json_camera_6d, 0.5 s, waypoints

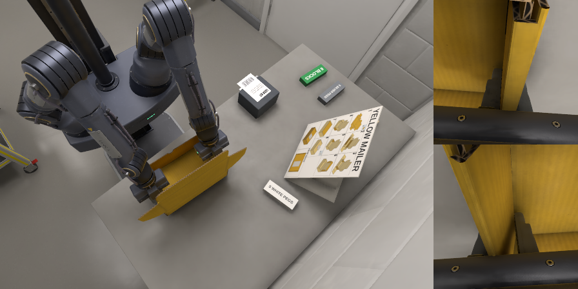R -196 193 939, 20 64 74, 82 -52 24, 21. L 2 63 998, 21 64 74, 82 -53 23, 9. Base. Camera 964, 0 -39 -92
{"right": {"position": [-0.196, 0.193, 0.939], "rotation": [-0.537, -0.560, 0.631, 0.820, -0.522, 0.235], "gripper": 0.021}, "left": {"position": [0.002, 0.063, 0.998], "rotation": [-0.538, -0.557, 0.632, 0.817, -0.530, 0.228], "gripper": 0.009}, "base": [0.000, 0.000, 0.000]}

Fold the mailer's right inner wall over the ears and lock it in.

{"right": {"position": [-0.201, 0.202, 0.949], "rotation": [-0.557, -0.540, 0.632, 0.816, -0.498, 0.294], "gripper": 0.018}, "left": {"position": [0.004, 0.064, 1.003], "rotation": [-0.534, -0.547, 0.645, 0.817, -0.530, 0.228], "gripper": 0.009}, "base": [0.000, 0.000, 0.000]}
